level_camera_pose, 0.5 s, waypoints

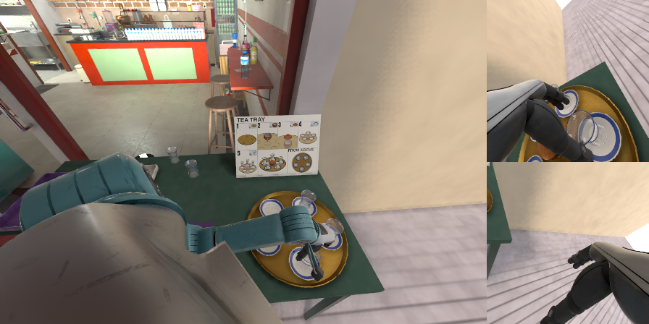R 446 462 -86, 0 100 0, 79 0 62, 96, tips 15 -12 123, 21 106 124, 4 106 125. L 208 553 222, -3 100 -2, -90 -4 -44, 86, tips 15 4 125, 21 -97 126, 4 -97 125. Base. Head 52 42. Camera 673, 0 67 74, 100 0 0
R611615228500600500579500562096t500500500i500500500m500500500 L552638306497600498410496456086t500500500i500500500m500500500 B500500500 E500500

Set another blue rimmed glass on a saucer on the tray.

L539632321498600499416498446088t500501500i500499500m500498500
